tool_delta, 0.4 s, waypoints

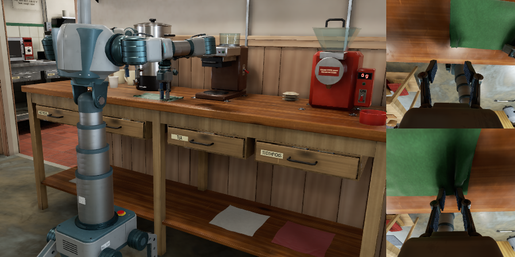R -146 304 1860, -1 100 0, 86 1 -52, 24. L -331 205 1957, 0 100 0, 85 0 -52, 60. Base. Camera 1226, 0 25 97, 100 -1 0

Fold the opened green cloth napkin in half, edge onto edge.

R500495505500500500500 L501500501500500501500 B500500500
